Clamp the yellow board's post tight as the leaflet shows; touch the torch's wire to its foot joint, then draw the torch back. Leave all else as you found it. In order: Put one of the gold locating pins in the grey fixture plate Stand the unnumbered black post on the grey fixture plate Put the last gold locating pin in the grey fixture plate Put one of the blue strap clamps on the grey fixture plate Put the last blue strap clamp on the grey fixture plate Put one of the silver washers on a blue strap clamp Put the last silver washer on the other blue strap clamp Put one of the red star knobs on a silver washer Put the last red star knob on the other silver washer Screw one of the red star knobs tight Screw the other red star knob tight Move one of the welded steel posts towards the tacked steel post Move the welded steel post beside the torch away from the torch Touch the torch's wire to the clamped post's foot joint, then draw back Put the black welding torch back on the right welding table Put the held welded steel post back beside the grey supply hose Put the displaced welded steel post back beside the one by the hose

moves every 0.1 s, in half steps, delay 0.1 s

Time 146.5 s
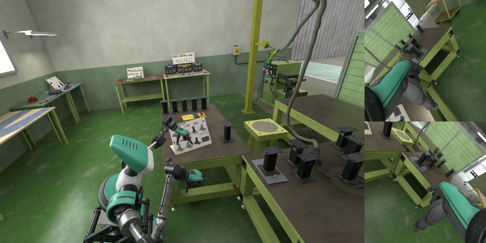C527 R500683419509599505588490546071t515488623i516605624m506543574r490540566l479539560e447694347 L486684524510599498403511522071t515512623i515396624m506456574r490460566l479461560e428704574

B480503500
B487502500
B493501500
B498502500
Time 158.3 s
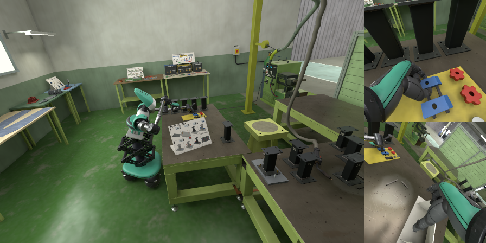C527 R467684680509599505589490544071t515488623i516605624m506543574r490540566l479539560e413694609 L521764841549586511521500402013t515473624i515434625m506456574r490460565l479460559e417729813

Lt502477493i503520493m500500497l501500497
Li503521493m500500497r500500497
L500490500m500500497r500500497l500500498
L500476500m500500497l500500498
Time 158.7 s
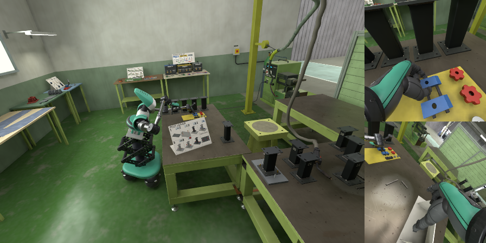C527 R467684680509599505589490544071t515488623i516605624m506543574r490540566l479539560e413694609 L521764841549586511521500402011t515472624i516435625m506456570r491460562l479460557e417729813

L499450498m500500497r499500497l500500498
L494424496e504468511
L482408485503512501500m500500497r500499497l500499498
L459410471508532506500
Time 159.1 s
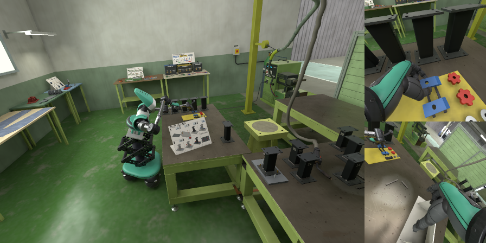C527 R468683680509599505589490544071t515488623i516605624m506543574r490540566l479539560e413693609 L520750840549586510519501402011t515472624i516435625m506456567r490460559l479460554e417725816

L437418456514552510500t503478493m500500497r500499498l500499498
L426420442516562511500
L422420435517568513500e429486572
L420420432519570513500t504478493m500499499r500499499l500499499e434474562
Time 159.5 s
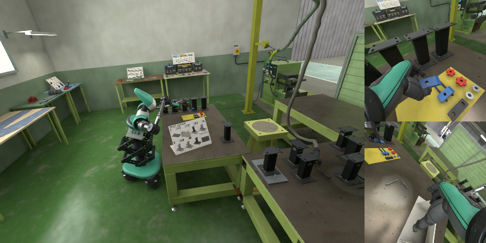C527 R468684680509599505589490544071t515488623i516605624m506543574r490540566l479539560e413694609 L506735829545589501479512403011t515472624i516435625m506456564r490459557l478459552e403725831

L421416433519570513500e439468552
L422416431517570513500e448468540
L422416431517570513500r499498499l500500499e458466533
L422414431519570513500e466466526
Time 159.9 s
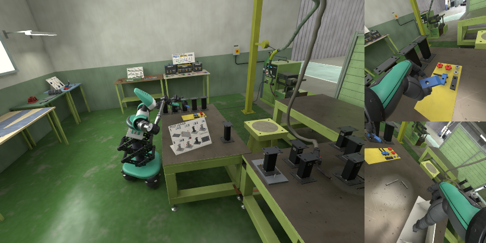C527 R467684680509599505589490544071t515488623i516605624m506543574r490540566l479539560e413694609 L490719815536593494436520425011t516472624i516435625m506455563r490458556l478458551e392718840

L422412431519570513500e477466518
L420410432517570513500
L420414432517570513500
L420416432517570513500
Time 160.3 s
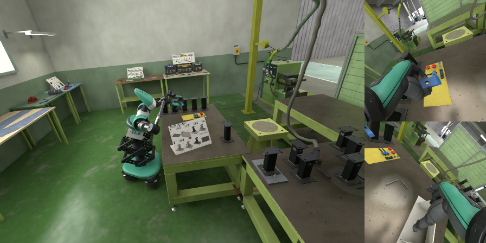C527 R467684680509599505589490544071t515488623i516605624m506543574r490540566l479539560e414694609 L476704803526596492411521460011t516472624i516435625m506455563r490457555l478458551e389713842

L422420431517570513500
L428426435516564511500
L437436445514556510500e532464481
L452448457511544509500e519462487
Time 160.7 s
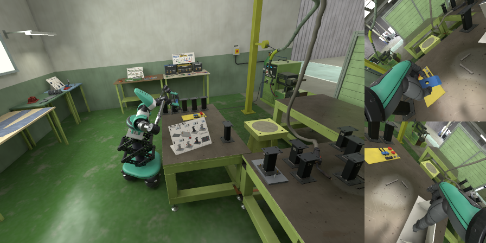C527 R468684680509599505589490544071t515488623i516605624m506543574r490540566l479539560e414694609 L460688789514599496401514509011t516472624i516435625m506455563r490457555l478458551e395706840

L465464470506530506500e506464494
L482482485503516503500
L494494496
hold
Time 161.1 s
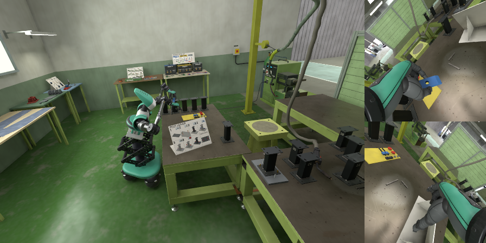C527 R467684680509599505589490544071t515488623i516605624m506543574r490540566l479539560e413694609 L455684785511599498403511524011t516472624i516435625m506455563r490457555l478458551e395701839

hold
hold
Le487488506
Le471474514
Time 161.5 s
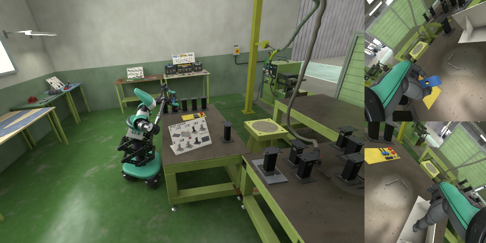C527 R467684680509599505589490544071t515488623i516605624m506543574r490540566l479539560e413694609 L455684785511599497403511524011t516472624i516435625m506455563r490457555l478458551e395701839

Le458464518
Le459464516
Le464464512
Le469468508
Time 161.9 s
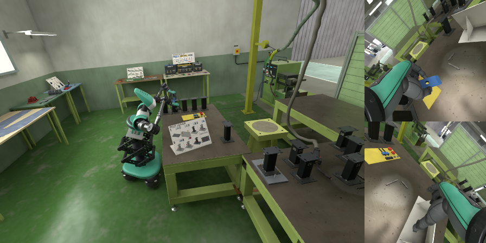C527 R467684680509599505589490544071t515488623i516605624m506543574r490540566l479539560e413693609 L455684785510599498403511524011t516472624i516435625m506455563r490457555l478458551e387694842

Re499498498 Le468470506
Le462466506
Le463464504
Le473472501
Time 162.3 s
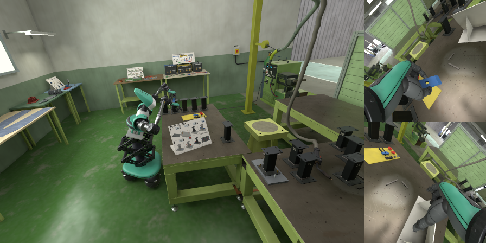C527 R467684680509599505589490544071t515488623i516605624m506543574r490540566l479539560e413694609 L455684785510599498403511524011t516472624i516435625m506455563r490457555l478458551e381688843

hold
hold
hold
hold
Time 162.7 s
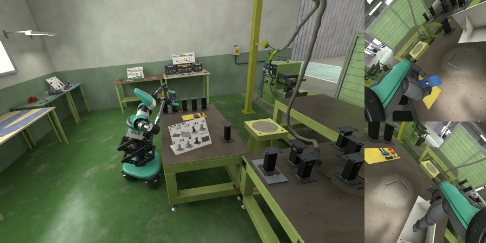C527 R467684680509599505589490544071t515488623i516605624m506543574r490540566l479539560e413694609 L455684785510599497403511524011t516472624i516435625m506455563r490457555l478458551e379686843

B500502500
B500507500
B500515500
B499524500
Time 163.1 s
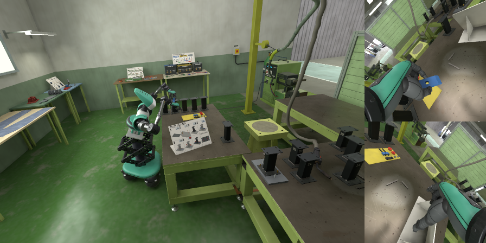C527 R467684682509599505589490544071t515488623i516605624m506543574r490540566l479539560e413694612 L455683787511599498403511524011t516472624i516435625m506455563r490457555l478458551e378686846

B499532501
B499539501
B499546501
B498553501
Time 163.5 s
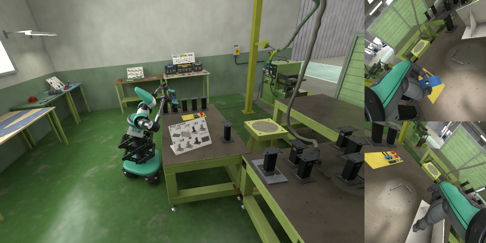C527 R465684698509599505589490544071t515488623i516605624m506543574r490540566l479539560e411694627 L453684803511599498403511523011t516472624i516435625m506455563r490457555l478458551e376686861

B498559501
B498563501
B498567501
B498571502
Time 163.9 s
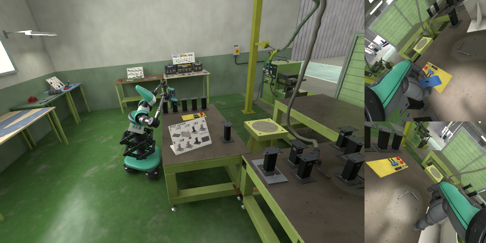C527 R462684719509599505589490544071t515488623i516605624m506543574r490540566l479539560e409694645 L450684825511599497403511523011t516472624i516435625m506455563r490457555l478458551e373686879

B498574502
B498574502
B498574501
B498574501
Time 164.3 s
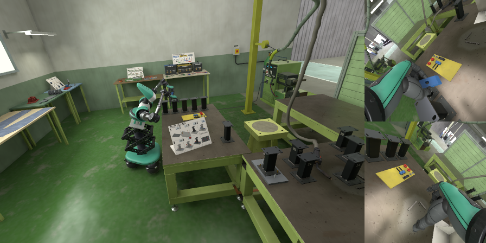C527 R458683749509599505589490545071t515488623i516605624m506543574r490540566l479539560e406694674 L445684855511599497403511523011t516472624i516435625m506455563r490457555l478458551e369686908

B498572501
B498569502
B498566502
B499561501
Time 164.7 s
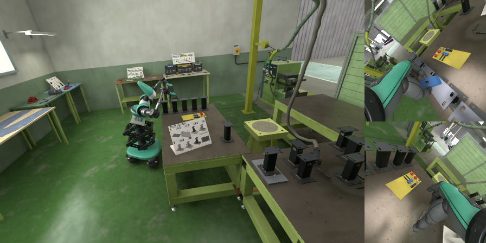C527 R455683778509599505589490545071t515488623i516605624m506543574r490540566l479539560e402694703 L441684883511599497403511522011t516472624i516435625m506455563r490457555l478458551e364686937

B499555501
B499549501
B498543501
B499536501
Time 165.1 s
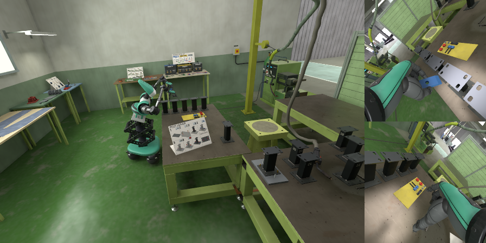C527 R451684802509599505588490546071t515488623i516605624m506543574r490540566l479539560e398694730 L438684907511599497403511522011t516472624i516435625m506455563r490457555l478458551e360686963

B499528501
B500519500
B500510500
hold
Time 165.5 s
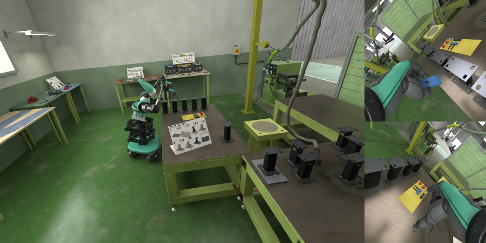C527 R450683811509599505588490546071t515488623i516605624m506543574r490540566l479539560e397694738 L436684916511599497403511522011t516472624i516435625m506455563r490457555l478458551e358686971

hold
hold
hold
hold
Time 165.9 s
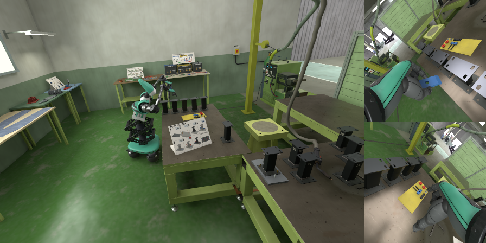C527 R450684810509599505588490546071t515488623i516605624m506543574r490540566l479539560e397694738 L436684915511599498403511522011t516472624i516435625m506455563r490457555l478458551e358686972

R523520505506516498500t500510501i499495501 Lt504478493
R549544509511536496500t500516501i499490501
R573564512518552496500t500515501i500488501
R585570514519560494500t500512500i500487500
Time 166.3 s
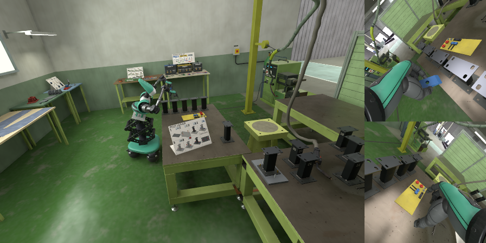C527 R456689812511599508594487531055t515500624i515597625m506543574r490540566l479539560e398695739 L436684915511599498403511522011t518472624i516435625m506455563r490457555l478458551e358686972

R590574519521564493500t500513500i500487500
R594576522521566493500t500514500i500487500
R593574520523566492500t500506500i500488500e543516541 Lt500478493
R592574518521566493500t500503500i500495500e545516548
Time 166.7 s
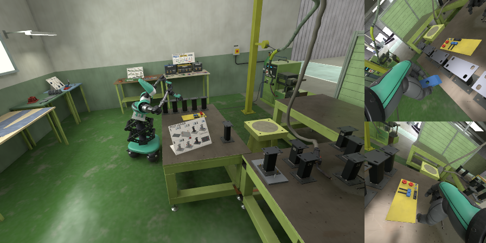C527 R478706816521596517596482480030t515516624i515579625m506543574r490540566l479539560e406700745 L436684915511599498403511522011t518472624i516435625m506455563r490457555l478458551e358686972

R590574519520566491500t500502500i500496500e552520561
R591576520520568491500e552524569
R592578522521568493500t500501500i500497500e554526581
R592576522523568492500t501505499i501493499m500500498r500500498l500501498e552526592
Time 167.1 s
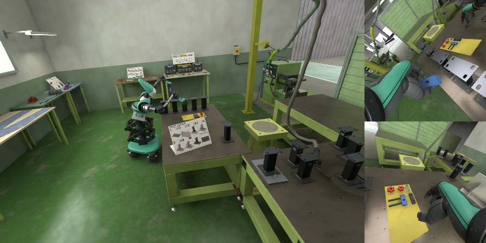C527 R496721820533593518576485437027t515518624i515576625m506543574r490540566l479539560e416704758 L436684915511599498403511522011t517472624i516435625m506455563r490457555l478458551e358686972

R592578524521566493500t500501500i500499500m500501500r499500500l501500500e547528604
R593578526520566491500i500501500m500500501r500500501l501500500e542526621
R586576524520564491500l500500501e535522630
R576578519518562492500e523520633
